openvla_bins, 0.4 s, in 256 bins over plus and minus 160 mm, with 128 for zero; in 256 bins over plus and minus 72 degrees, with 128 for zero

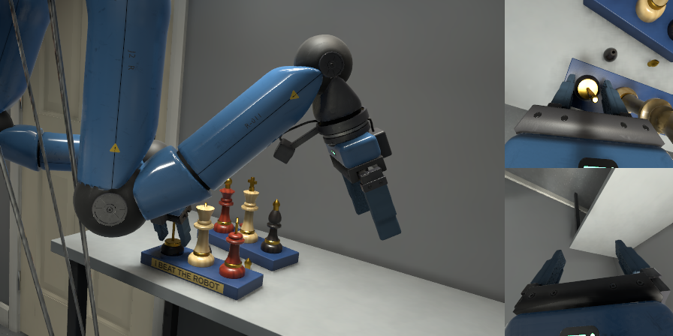R 172 66 717, 36 90 25, -10 -23 97, 94. L -180 157 1178, 10 79 60, 92 17 -37, 50. Base. Camera 467, 10 -98 -19

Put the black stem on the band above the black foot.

128 128 128 128 128 128 255 130 114 128 128 128 128 136 128 128 128
